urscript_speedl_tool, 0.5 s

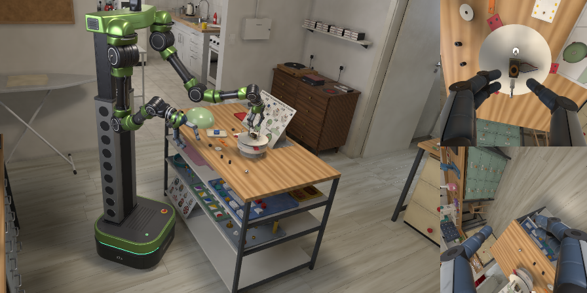R -76 766 1480, 56 78 -29, -75 62 22, 72, tips 0 -45 145, 12 44 147, -12 44 147. L 298 897 2020, -3 100 -2, 80 4 60, 42, tips 0 30 146, 12 -29 146, -12 -28 146. Base. Camera 1093, 4 47 88, 100 -9 0

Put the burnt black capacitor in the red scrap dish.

speedl(in_tool([0.000, 0.000, 0.000, 0.00, 0.00, 0.00]), a=5) # right
rq_move(108) # right
set_thumb([0.000, 0.000, 0.000]) # right
set_index([0.000, 0.000, 0.000]) # right
set_middle([0.000, 0.000, 0.000]) # right
speedl(in_tool([-0.002, 0.003, 0.070, 0.00, -0.01, 0.00]), a=5) # left
rq_move(169) # left
set_thumb([0.000, 0.000, 0.000]) # left
set_index([0.000, 0.000, 0.000]) # left
set_middle([0.000, 0.000, 0.000]) # left
set_base([0.000, 0.000, 0.000])
